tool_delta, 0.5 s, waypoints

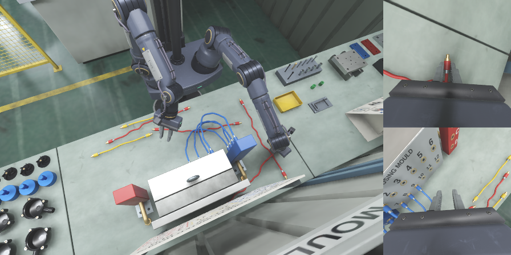R -109 810 291, -19 87 -46, -92 0 38, 26. L 475 996 292, 41 91 10, 58 -17 -80, 15. Base. Camera 1019, 1 92 38, 100 -1 0

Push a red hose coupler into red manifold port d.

R500500500 L646537387498504503485 B500500500
